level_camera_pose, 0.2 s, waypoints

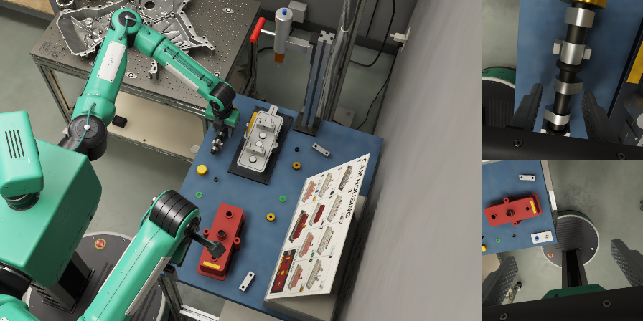R -117 1148 398, 0 100 0, -34 0 -94, 110. L -52 1641 1012, 0 100 0, 94 0 -35, 46. Base. Camera 1672, 1 88 48, 100 -1 0
R471787349500600500466500406110 L487910503500600500594500465046 B500500500

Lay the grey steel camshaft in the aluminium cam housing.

L487910503500600500594500465006
